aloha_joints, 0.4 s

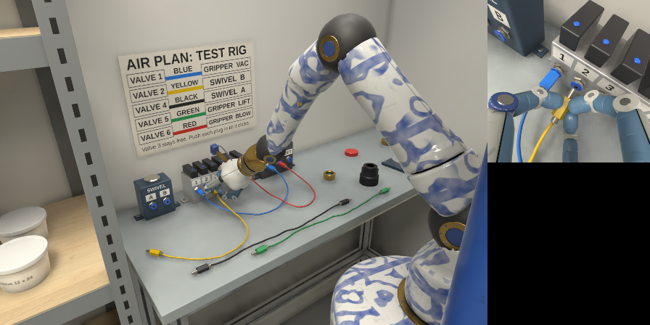R joints -20 38 -4 110 134 22 -40, 638 238 49, 62 44 -65, 41 -89 -22, 10, tips 0 -16 135, 7 5 132, -12 10 135. Torso joints 519. Base. Camera -224 462 532, 85 -32 -41, -37 -93 -5
[-0.355, 0.657, -0.078, 1.912, 2.336, 0.389, -0.693, 0.07, 0.000, -0.016, 0.135, 0.007, 0.005, 0.132, -0.012, 0.010, 0.135, 0.519, 0.000, 0.000, 0.000]

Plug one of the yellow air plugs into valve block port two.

[-0.409, 0.612, -0.069, 1.919, 2.194, 0.172, -0.718, 0.07, 0.000, -0.015, 0.135, 0.007, 0.005, 0.132, -0.012, 0.009, 0.135, 0.519, 0.000, 0.000, 0.000]
